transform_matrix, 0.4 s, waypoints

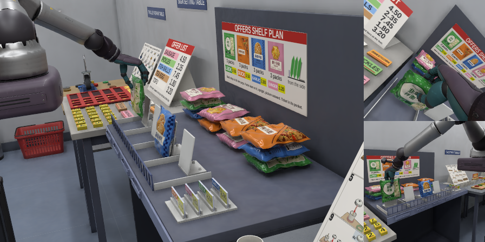R 447 493 171, 15 0 -99, 99 6 15, 29, tips 16 24 124, 20 68 125, 4 68 125, -12 68 122, -27 68 109. Base. Camera 125 -1167 527, 27 92 -30, 95 -31 -8
matrix: -0.061 0.987 0.149 0.447 0.998 0.062 -0.002 0.493 -0.011 0.148 -0.989 0.171; gripper: 0.029; thumb: 0.016 0.024 0.124; index: 0.020 0.068 0.125; middle: 0.004 0.068 0.125; ring: -0.012 0.068 0.122; little: -0.027 0.068 0.109
base: 0.000 0.000 0.000

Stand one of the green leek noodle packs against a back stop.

matrix: -0.052 0.991 0.125 0.447 0.999 0.052 0.005 0.494 -0.001 0.125 -0.992 0.129; gripper: 0.015; thumb: 0.016 0.056 0.112; index: 0.020 0.050 0.120; middle: 0.005 0.059 0.122; ring: -0.011 0.062 0.120; little: -0.026 0.066 0.109
